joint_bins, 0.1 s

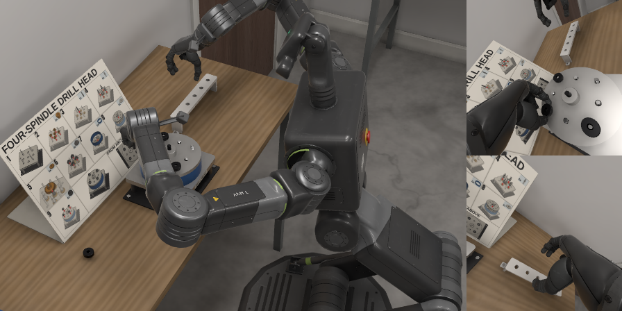R joints 126 52 -91 122 -102 94 -97, 471 -199 182, 0 1 -100, 97 -25 0, 59, tips 15 10 124, 24 84 125, 6 84 125, -10 40 66, -22 39 60. L joints 121 47 -100 108 104 -54 2, 494 99 131, 0 0 -100, -53 85 0, 5, tips 3 -32 124, 27 -61 126, 7 -44 75, -10 -41 67, -21 -40 60. Torso joints 179. Camera -45 1357 1391, 17 -71 -68, -97 -23 0

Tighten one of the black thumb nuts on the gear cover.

128 128 128 128 128 128 128 157 128 128 128 128 128 128 128 128 128 128 128 128 128 128 128 128 128 128 128 128 128 128 2 125 132 129 131 124 129 128 128 128 128 128 128 128 128 128 128
